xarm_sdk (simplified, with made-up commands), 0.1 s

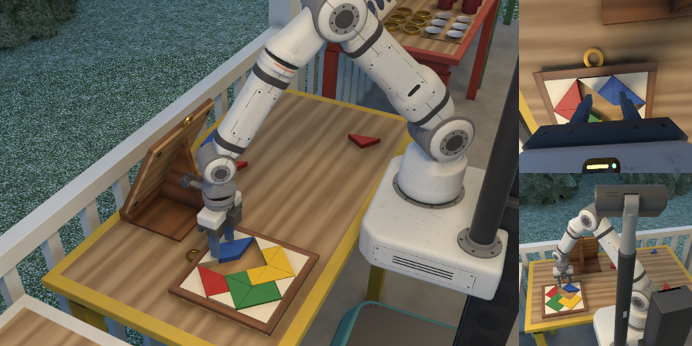R 441 320 59, 0 0 -100, -6 -100 0, 49. Base. Camera -35 1140 960, 34 -73 -60, -91 -42 -1
arm.set_servo_cartesian([441.4, 319.6, 58.5, 179.8, 0.2, -3.4])
arm.set_gripper_position(379)
base.move(0.0, 0.0, 0.0)

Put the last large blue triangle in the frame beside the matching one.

arm.set_servo_cartesian([441.6, 319.6, 62.3, 179.8, 0.2, -3.4])
